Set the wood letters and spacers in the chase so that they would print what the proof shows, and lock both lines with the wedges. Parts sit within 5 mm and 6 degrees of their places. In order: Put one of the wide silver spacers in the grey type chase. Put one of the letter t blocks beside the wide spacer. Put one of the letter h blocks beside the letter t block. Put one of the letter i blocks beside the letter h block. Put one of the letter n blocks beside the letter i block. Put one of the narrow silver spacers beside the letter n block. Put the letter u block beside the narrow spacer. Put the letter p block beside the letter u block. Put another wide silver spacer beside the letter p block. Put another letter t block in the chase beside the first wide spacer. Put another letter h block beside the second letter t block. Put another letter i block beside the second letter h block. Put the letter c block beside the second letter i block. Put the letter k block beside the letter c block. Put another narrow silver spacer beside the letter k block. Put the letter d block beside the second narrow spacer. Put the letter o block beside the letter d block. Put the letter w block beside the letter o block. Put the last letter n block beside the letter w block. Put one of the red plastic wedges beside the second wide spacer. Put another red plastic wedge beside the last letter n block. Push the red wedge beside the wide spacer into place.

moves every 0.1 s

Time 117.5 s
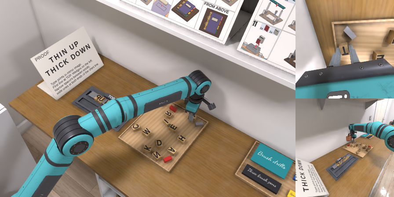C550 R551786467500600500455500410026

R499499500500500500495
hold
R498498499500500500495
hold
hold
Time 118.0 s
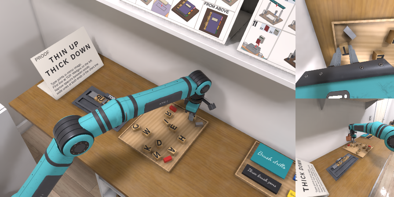C550 R551786467500600500455500410023

R499498500
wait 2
R499492500
R498484500
R494476500500501499500
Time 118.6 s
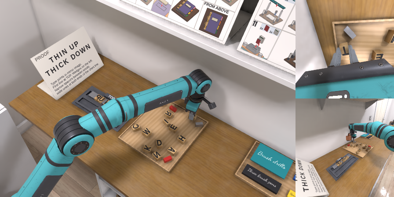C550 R551784467500600500455500410023

R487473499500502499500
R471475499500506500500
R457481499500509500500
R448487498500513500500
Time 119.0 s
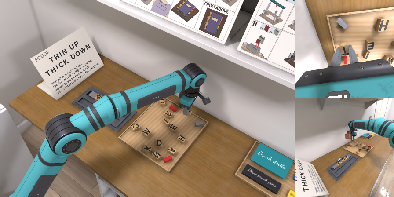C550 R542775467500600500449500414023

R447491497500515500500
R452496496500517501500
R457499496500519501500
R463500497500520500500
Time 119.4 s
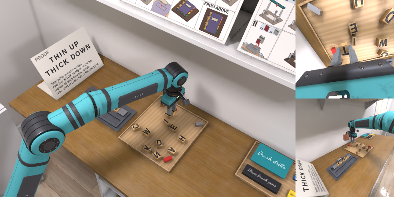C550 R524774465500600500432500427023

R467498498500520500500
R471498498500520500500
R474498498501520500500
R476499499500520500500
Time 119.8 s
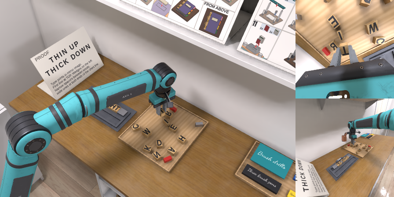C550 R513774464500600500414500448023

R477497499500519500500
R478498499500519500500
R477498498501520500500
R477498498501520500500
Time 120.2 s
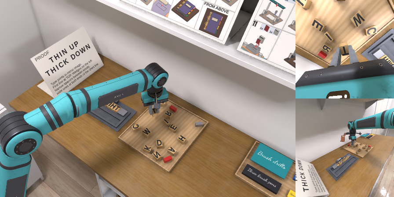C550 R505774464500600500404500472023

R477498499500520500500
R477498499500520500500
R475499499500520500500
R474498498500520500500
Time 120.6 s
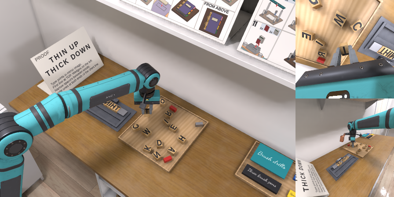C550 R496774463500600500400500499023

R472497498500520500500
R470498499500520500500
R467498499500519500500
R463499499500519500500
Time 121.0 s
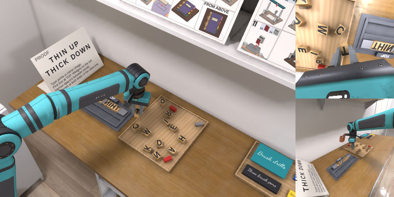C550 R485774463500600500403500525023

R459499498500520500500
R454503498500520500500
R452507498500518500500
R457513499500514500500
